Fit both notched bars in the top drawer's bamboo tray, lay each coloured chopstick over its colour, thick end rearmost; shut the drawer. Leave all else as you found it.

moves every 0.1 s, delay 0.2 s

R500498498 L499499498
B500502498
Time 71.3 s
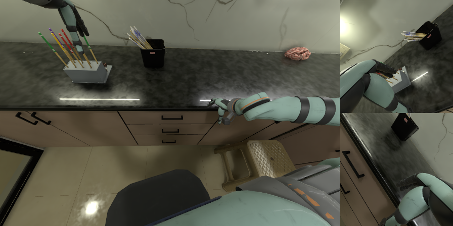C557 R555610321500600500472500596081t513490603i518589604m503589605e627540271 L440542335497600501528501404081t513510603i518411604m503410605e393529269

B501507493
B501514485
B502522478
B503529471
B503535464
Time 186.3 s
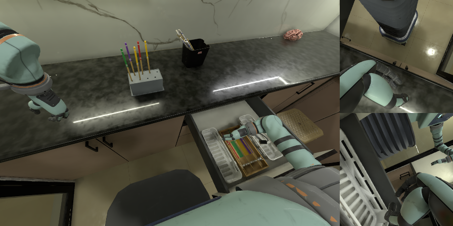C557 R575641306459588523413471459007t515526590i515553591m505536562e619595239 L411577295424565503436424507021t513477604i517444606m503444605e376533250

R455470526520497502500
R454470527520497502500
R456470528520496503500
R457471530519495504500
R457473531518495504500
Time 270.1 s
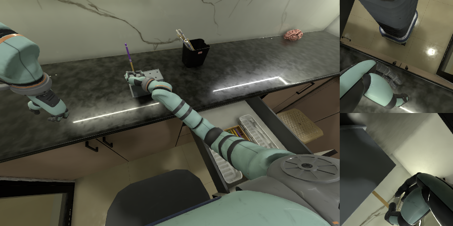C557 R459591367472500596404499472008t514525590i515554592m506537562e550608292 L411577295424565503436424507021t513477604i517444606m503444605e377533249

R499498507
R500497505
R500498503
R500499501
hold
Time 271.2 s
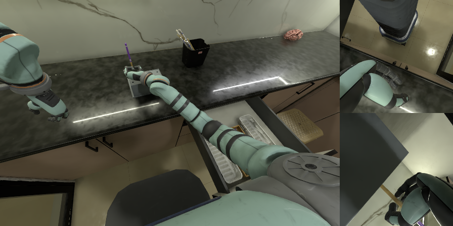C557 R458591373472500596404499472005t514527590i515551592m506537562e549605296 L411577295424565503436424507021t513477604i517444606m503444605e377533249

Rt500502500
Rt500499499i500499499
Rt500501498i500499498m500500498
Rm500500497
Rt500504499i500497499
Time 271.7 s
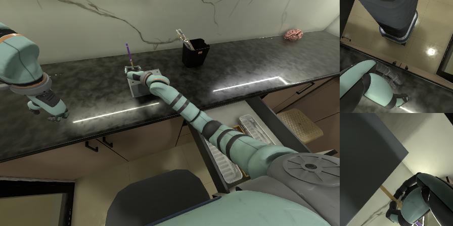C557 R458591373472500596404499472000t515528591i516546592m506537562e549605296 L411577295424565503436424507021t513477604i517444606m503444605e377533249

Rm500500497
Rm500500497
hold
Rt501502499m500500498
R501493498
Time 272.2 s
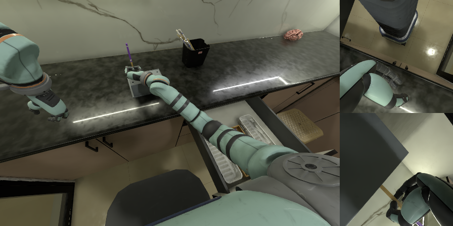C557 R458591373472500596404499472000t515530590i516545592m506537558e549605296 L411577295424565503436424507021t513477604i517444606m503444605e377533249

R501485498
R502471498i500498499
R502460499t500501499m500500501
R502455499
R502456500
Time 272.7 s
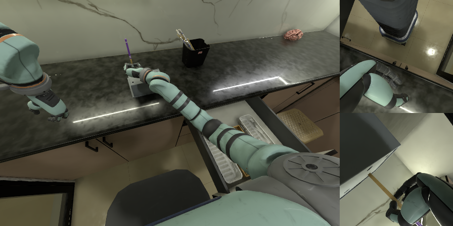C557 R458584373472500596404500472000t515529590i516545592m506537556e549604297 L411577295424565503436424507021t513477604i517444606m503444605e377533249

R502466499t500502499e494488510
R501478498
R501489499
hold
R501498499
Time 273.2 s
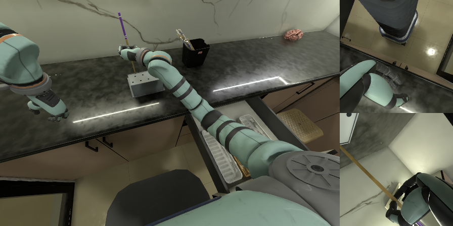C557 R458565372472500596404499472000t515529590i516545592m506537557e546597304 L411577295424565503436424507021t513477604i517444606m503444605e377533249

Rm500500501
R505498498
R526497492494498496500
R548496484487495491500
R558502479485494490500
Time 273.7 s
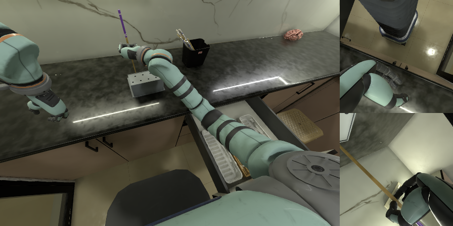C557 R463564371471504596404501471000t515529590i516545592m506537558e551596305 L411577295424565503435424507021t513477604i517444606m503444605e377533249

R559510477485495490500e556490500
R557515477486496490500e554490494
R554518478486496490500e554488490
R553520478487497490500e553487486
R554522478488497490500e551486481
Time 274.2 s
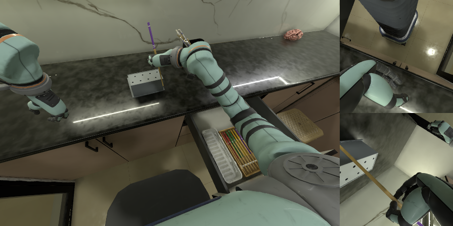C557 R491571360467532589408509463000t515529590i516545592m506537558e576592305 L411577295424565503436424507021t513477604i517444606m503444605e377533249

R553523479488498490500e548486476
R552525480488499491500e544486473
R551526479489499491500e541487469
R551527477489500491500e537487466
R550527477489501491500e533488464
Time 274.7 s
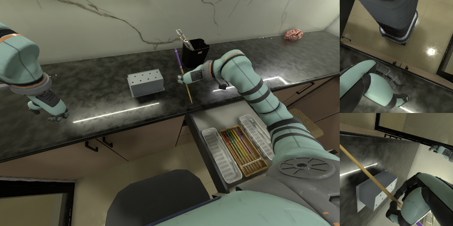C557 R523586347472557577412517456000t515529590i516545591m506537558e608584289 L411577295424565503436424507021t513477604i517444606m503444605e376533249

R549529476490501491500
R549530478490502492500
R549531479490502492500
R550531477490503492500e516494462
R550530476490504493500e513496462
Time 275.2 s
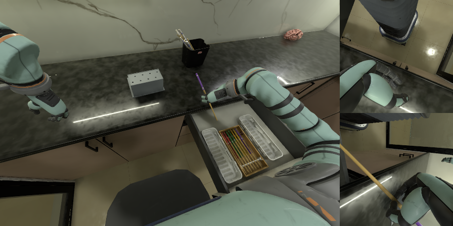C557 R548601336483572567413521455000t515529590i516545591m506537558e621580271 L411577295424565503436424507021t513477604i517444606m503444605e376533249

R549530476491504493500e510496464
R549531477491505493500e507496467
R549531478491506493500e504496471
R548532479490506493500e503497475
R548534479490506494500
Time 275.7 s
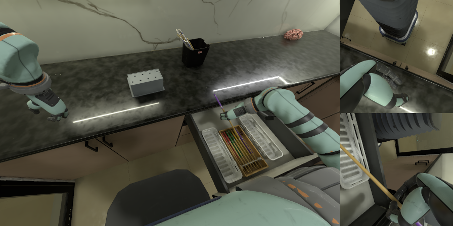C557 R575619323497584554413524457000t515529590i516545591m506537558e628578250 L411577295424565503436424507021t513477604i517444606m503444605e376533249

R548535479491506495500
R549535480491507494500
R548534481490508494500
R546534482490508495500
R545533483490508496500
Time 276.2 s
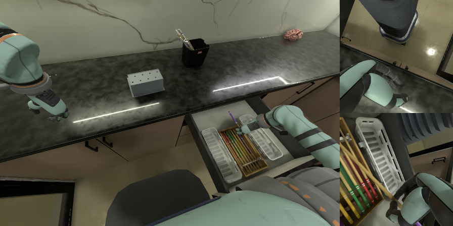C557 R605640311512593536410525464000t515529590i516545591m506537558e628578237 L411577295424565503436424507021t513477604i517444606m503444605e376533250

R540531486491508496500
R534528490492507496500
R526521493493505497500
R517513495495504498500
R508506497
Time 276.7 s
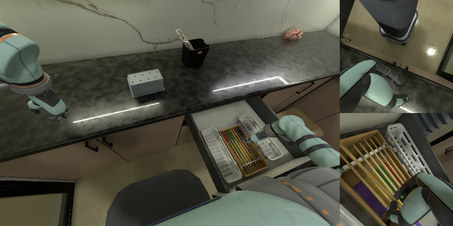C557 R625657304520596519407525472000t515529590i516545591m506537558e626582240 L411577295424565503436424507021t513477604i517444606m503444605e376533250

hold
hold
hold
hold
hold
R499498500
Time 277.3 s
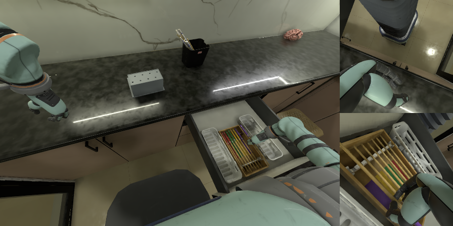C557 R628659303521596516407525473000t515529590i516545591m506537558e626582241 L411577295424565503436424507021t513477604i517444606m503444605e376533250

hold
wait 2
R499505499501501499500
R499512498501503499500
R500512498
R500509498
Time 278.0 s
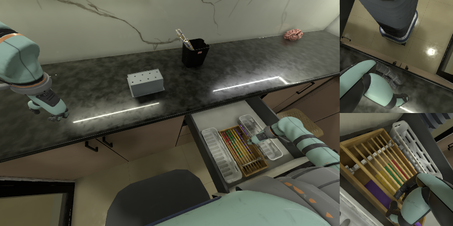C557 R627661304522596517407526474000t515529590i516545591m506537558e625584241 L411577295424565503436424507021t513477604i517444606m503444605e376533250

R499504499501500500500
hold
hold
R500498499t500501500
Ri500499500
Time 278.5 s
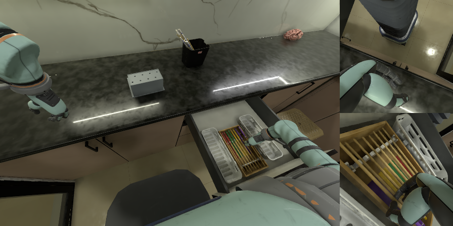C557 R627665303522596517407526476000t515529590i516545591m506537558e624586241 L411577295424565503436424507021t513477604i517444606m503444605e376533250

R500498499t500499500i500501500
Rt500499500i500502500
Rt500498500i500502500
Rt500497500i500503500
R500498499t500496500i499504500
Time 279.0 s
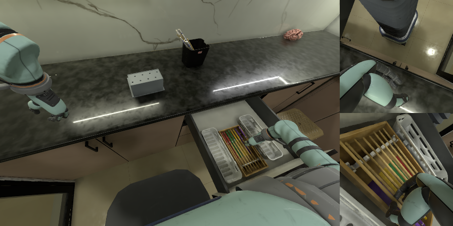C557 R627665303522596517407526476001t515528590i516546592m506537558e624586241 L411577295424565503436424507021t513477604i517444606m503444605e376533250

Rt500499500i499505500m500500502
Rm500500503
Rm499500503
R499497499m499500502
R498493499m500500502
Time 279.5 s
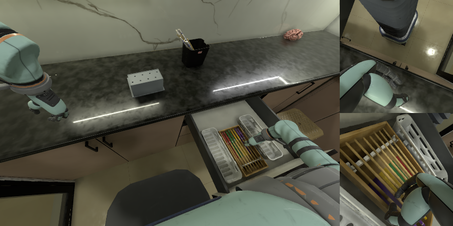C557 R628665303522596517407526476006t515526590i515552592m506537560e624586241 L411577295424565503436424507021t513477604i517444606m503444605e376533250

R498488498m500500501
R498481497
R498477497
R499484498
hold
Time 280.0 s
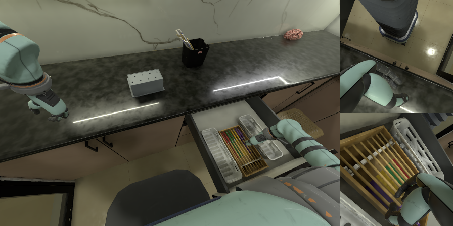C557 R627659303523596517407526476006t515526590i515553592m505536562e627581239 L411577295424565503436424507021t513477604i517444606m503444605e376533250

hold
hold
R505478486504504503500t500504501i501495500e502491478
R510458473508509506500
R512453465511511508500t500504500i501495500
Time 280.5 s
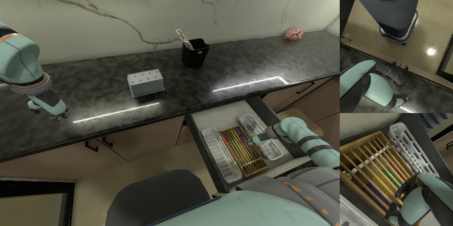C557 R627656303522596517407526476006t515526590i515553592m505536562e627580239 L411577295424565503436424507021t513477604i517444606m503444605e376533250

R511455462512512509500t500503500i500495500
R510460458514512508500t500503500i500495500
R508465456516511508500t500503500i500495499e471499439
R507470453519509507500t500504500e460512443
R505478451520507505500t500504500e452524452
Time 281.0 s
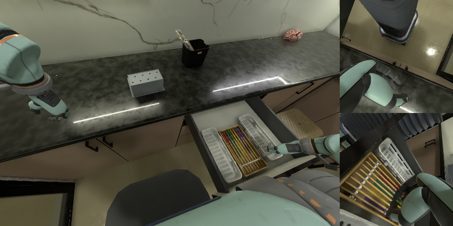C557 R632632283514592536401514502000t515531591i516545592m505536562e620571203 L411577295424565503436424507021t513477604i517444606m503444605e376533250

R502488450521504504500t500502500i500499500e449527462
R498499451522500503500t501504497i501495497e454523473
R493515453520498502500t501509494i502490494m500500498e459521482
R489530457517497502500t502514491i503486490m500500497e465522491
R484541468510498501500t502514490i503486490
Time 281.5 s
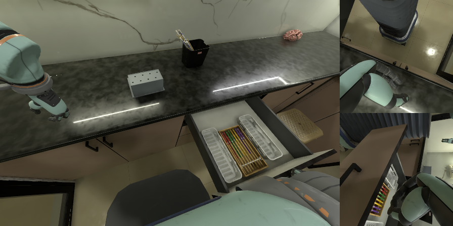C557 R633625258511573568401503513000t515534591i516543592m505536562e594583183 L411577296424565503436424507021t513477604i517444606m503444605e376533251

R481547482503499501500t502515490m500500497e479520503
R481543495
R484533505m500500497
R488518511
R492505513m500500497
